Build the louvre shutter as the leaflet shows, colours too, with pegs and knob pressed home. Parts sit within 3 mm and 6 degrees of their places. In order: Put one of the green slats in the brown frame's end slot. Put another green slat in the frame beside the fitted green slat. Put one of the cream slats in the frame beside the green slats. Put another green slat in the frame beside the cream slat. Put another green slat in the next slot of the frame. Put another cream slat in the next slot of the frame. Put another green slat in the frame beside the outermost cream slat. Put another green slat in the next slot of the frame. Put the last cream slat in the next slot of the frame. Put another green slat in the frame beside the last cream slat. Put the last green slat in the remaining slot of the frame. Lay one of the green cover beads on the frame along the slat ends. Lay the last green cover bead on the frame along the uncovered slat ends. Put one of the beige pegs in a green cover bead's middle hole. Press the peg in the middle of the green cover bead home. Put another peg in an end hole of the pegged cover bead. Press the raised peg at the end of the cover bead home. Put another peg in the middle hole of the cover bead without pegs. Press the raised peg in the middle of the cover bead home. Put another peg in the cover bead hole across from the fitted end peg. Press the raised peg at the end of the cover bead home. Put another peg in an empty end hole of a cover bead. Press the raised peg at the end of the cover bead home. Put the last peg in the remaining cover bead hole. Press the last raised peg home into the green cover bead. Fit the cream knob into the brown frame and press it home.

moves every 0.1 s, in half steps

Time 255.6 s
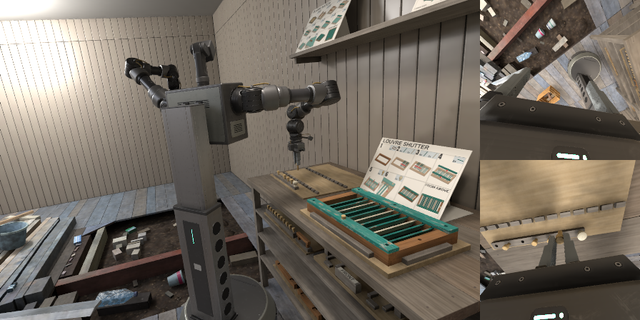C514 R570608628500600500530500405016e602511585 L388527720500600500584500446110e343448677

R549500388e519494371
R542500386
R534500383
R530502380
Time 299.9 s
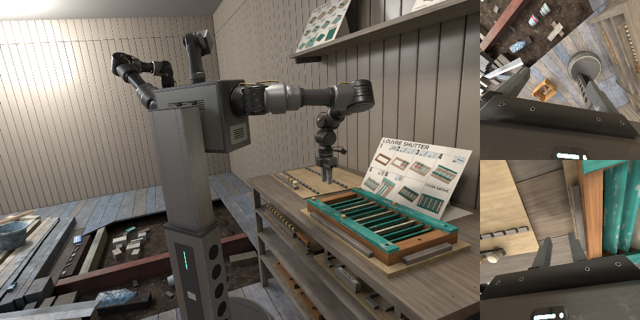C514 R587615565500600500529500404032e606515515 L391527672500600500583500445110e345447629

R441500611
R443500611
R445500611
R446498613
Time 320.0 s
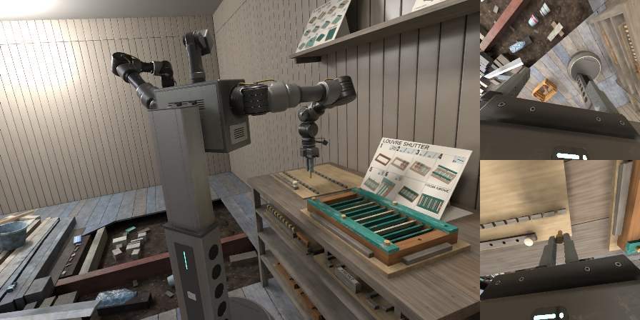C514 R576608589500600500530500404015e601509543 L391527672500600500583500444110e345447630

R555500391
R557500391
R557502391
R557502391
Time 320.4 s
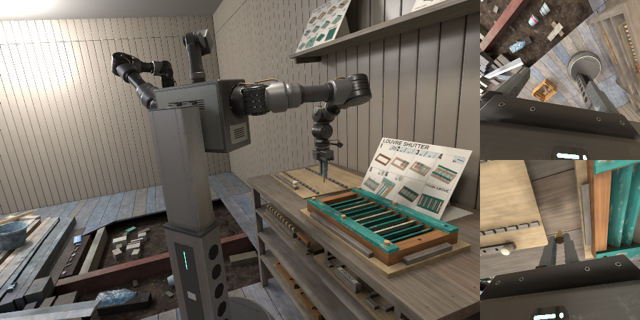C514 R588608566500600500530500404015e606509519 L391527672500600500583500444110e345447630

R555500389
R555498391
R557500391
R557500391500500500500
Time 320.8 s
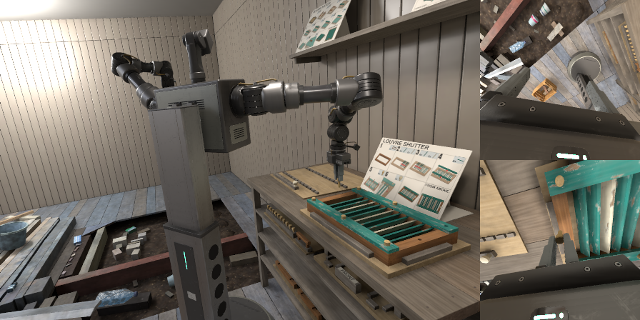C514 R599608545500600500530500404015e604510495 L391527672500600500583500444110e345447630

R557500391
R557500391
R557500393
R557500391
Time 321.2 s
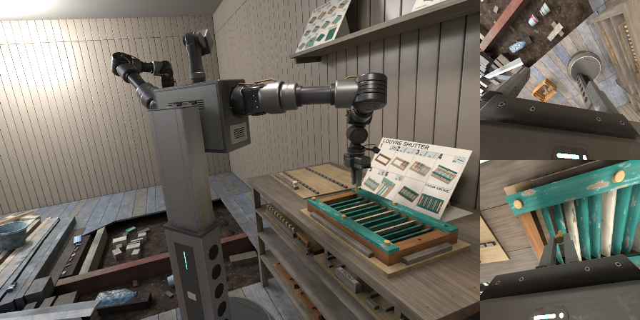C514 R611608524499600500530500404015e598510474 L391527672500600500583500444110e345447630

R555500391
R555500391
R557500391e462508442
R557500391e467510452
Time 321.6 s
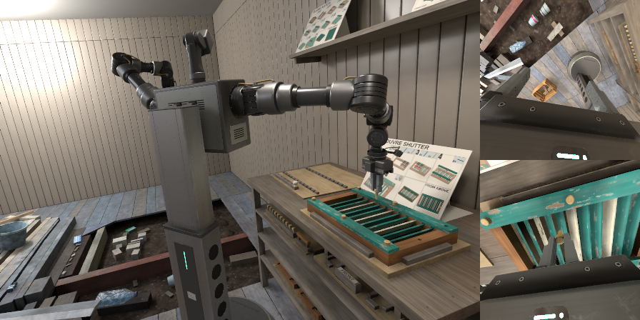C514 R620608506500600500530500404015e591511461 L391527672500600500583500444110e345447630

R557500391e468512459
R557500391
R555500391
R557500391
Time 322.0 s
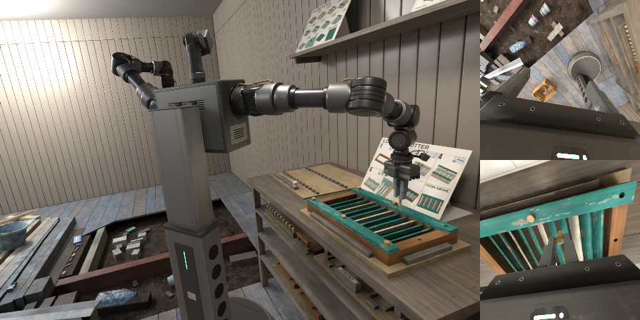C514 R633608482499600500530500404015e586513454 L391527672500600500583500444110e345447629

R557498391
R557500391
R555500395
R549504410
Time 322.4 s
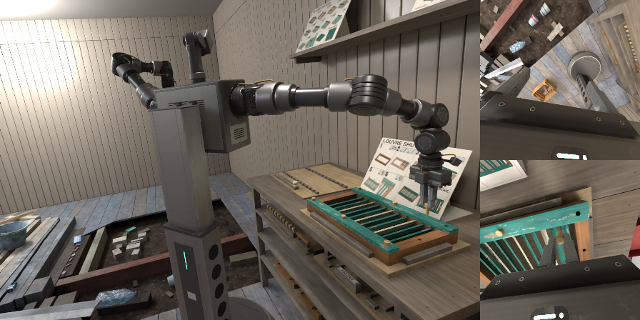C514 R643608461499600500530501404015e588512456 L391527672500600500583500444110e345447629

R541508428
R527510454
R515512475
R505510490
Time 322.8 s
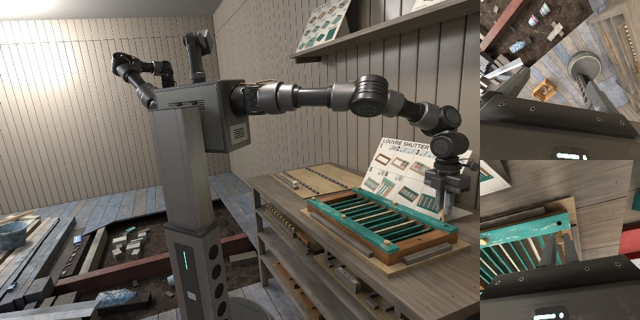C514 R648610453500600500530500404015e592513463 L391527672500600500583500444110e345447629

R500508496
hold
hold
hold
R512502505
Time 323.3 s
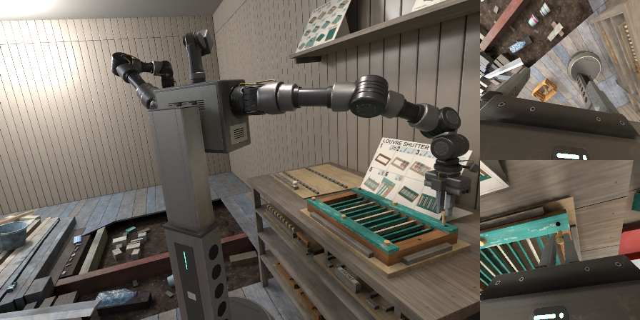C514 R648611452500600500530500404015e592513463 L391527672500600500583500444110e345447629

R521506510
R519512510
R512516505
R504516500
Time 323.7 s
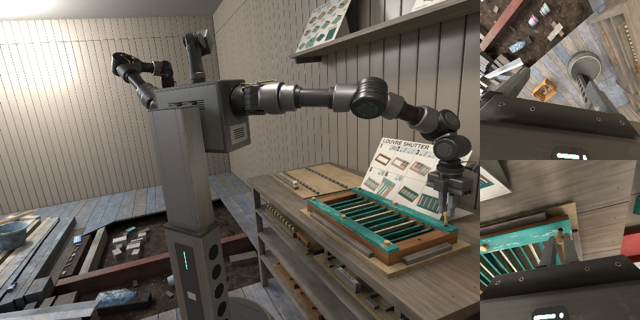C514 R651613454500600500530500404015e595515469 L391527672500600500583500444110e345447629

R500516498
R500520500
R500524500
R500526500
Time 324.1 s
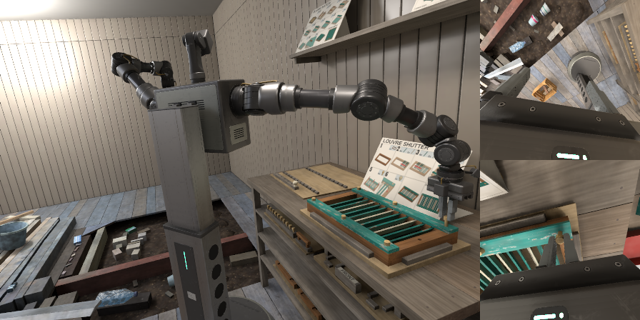C514 R651616454500600500530500404015e596516470 L391527671500600500583500444110e345447629

R500522500
R500516500
hold
hold
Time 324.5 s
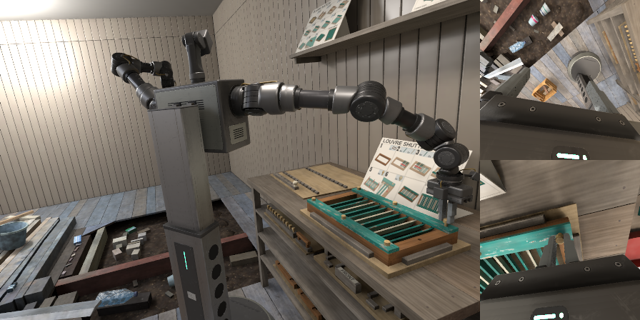C514 R651619454500600500530500404015e596517471 L391527672500600500583500444110e345447630

hold
hold
R500504500
R500500500500500502511
hold
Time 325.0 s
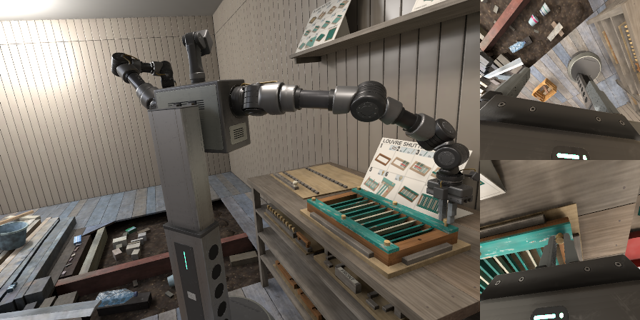C514 R651619454500600500529500404015e596517471 L391527672500600500583500444110e345447629

hold
hold
R500498500
R500488500
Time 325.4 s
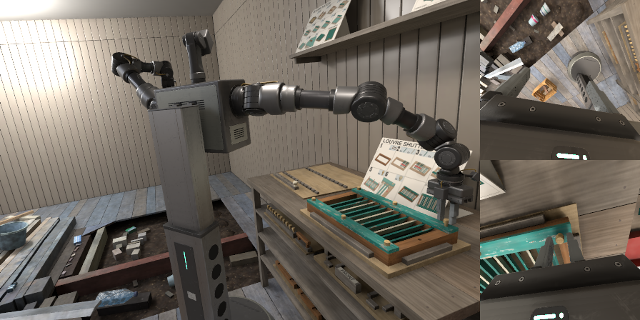C514 R651619454499600500529500404026e596518471 L391527672500600500583500444110e345447629

R500478500
R500476500
R500480500
hold
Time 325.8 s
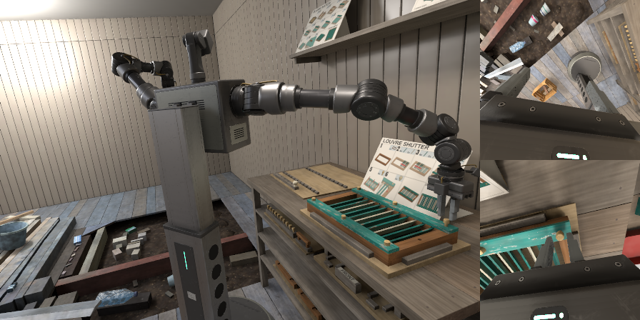C514 R651615454499600500529500404026e596516470 L391527672500600500583500444110e345447629

hold
hold
R498500500500500500474
hold
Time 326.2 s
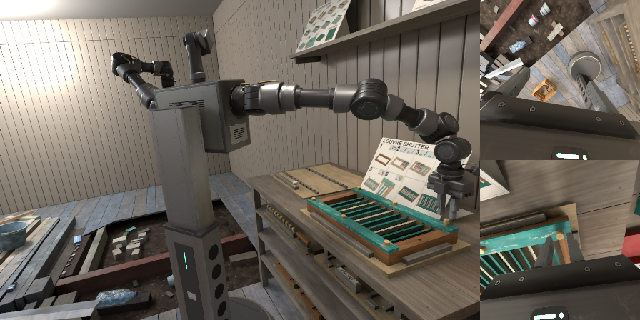C514 R651614454499600500530500404026e595516470 L391527672500600500583500444110e345447629

hold
hold
hold
hold
hold
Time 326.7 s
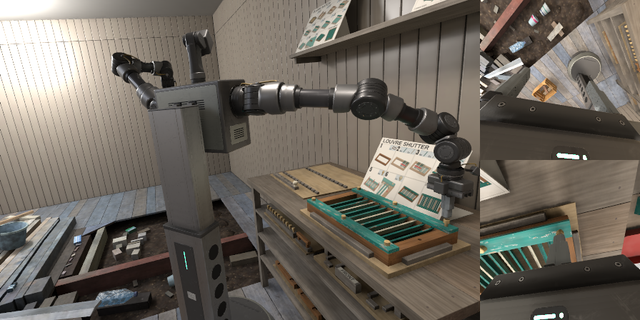C514 R651614454499600500530500404000e595515469 L391527672500600500583500444110e345447629

R502508500
R502516500
R500522500
R500522500
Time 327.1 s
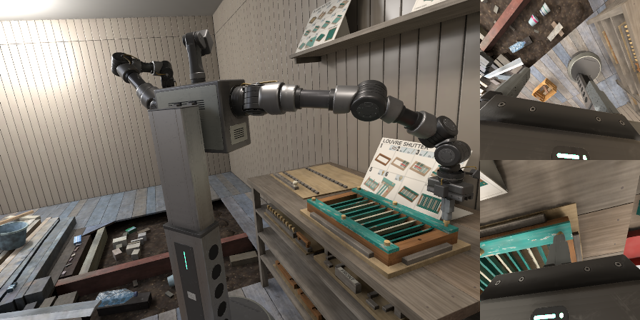C514 R651617454499600500529500404000e596517470 L391527672500600500583500444110e345447629

R500524500
R500530500
R502530500e499520506
R502524500e499516506
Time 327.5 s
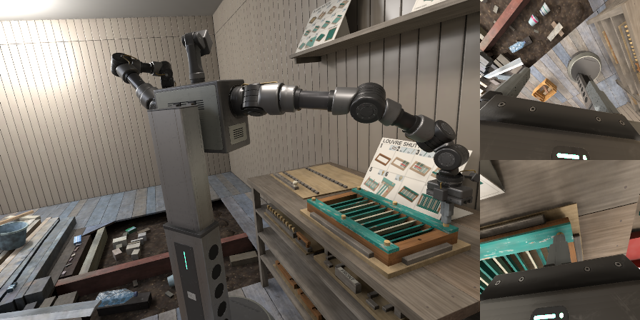C514 R651620454500600500529500404000e596519471 L390527672500600500583500444110e345447629

R500518500e500514504
hold
hold
hold
hold
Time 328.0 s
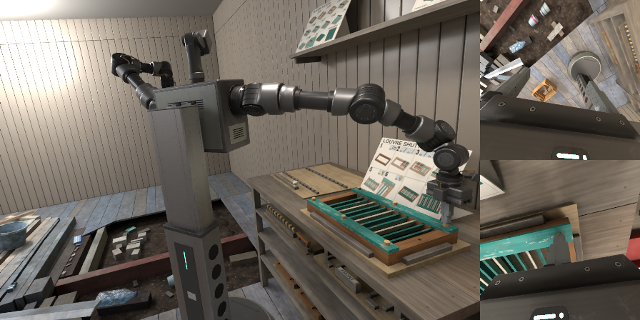C514 R651620454500600500529500404000e596520471 L390527672500600500583500445110e345447630

R502496502
R500478504500498502510
R495466514500498500507
R481466528500500500514
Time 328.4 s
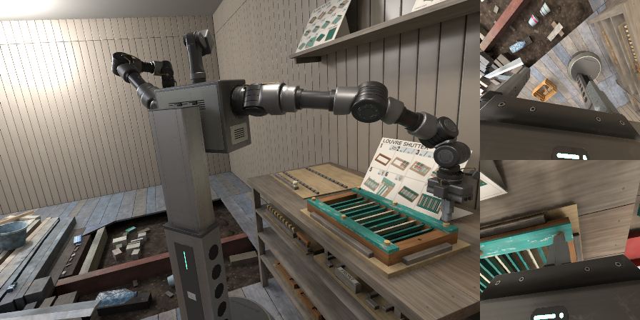C514 R652617455500600500530500405000e595517469 L392526671500600500583500444110e345447629

R464478555
R452490580500500500521
R444500599
R441504605502500502512
